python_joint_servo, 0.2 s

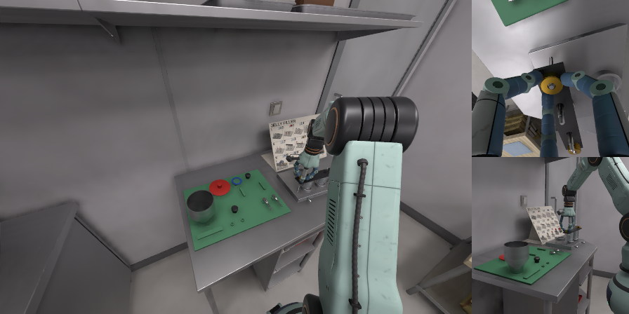R joints 46 27 91 7 58 7, 365 -376 137, 0 0 -100, 56 -83 0, 26, tips 0 -21 147, 17 14 148, -20 7 147. Torso joints 280. Base. Camera 48 167 665, 70 -39 -60, -49 -87 0
arm.servo_j([0.798, 0.463, 1.584, 0.115, 1.007, 0.121])
arm.gripper.move(0.026)
arm.move_thumb(0.000, -0.021, 0.147)
arm.move_index(0.017, 0.014, 0.148)
arm.move_middle(-0.020, 0.007, 0.147)
torso.move(0.280)
base.move(0.000, 0.000, 0.000)

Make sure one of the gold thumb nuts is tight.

arm.servo_j([0.799, 0.464, 1.582, 0.115, 1.007, 0.120])
arm.gripper.move(0.040)
arm.move_thumb(0.000, -0.027, 0.147)
arm.move_index(0.023, 0.016, 0.147)
arm.move_middle(-0.025, 0.011, 0.146)
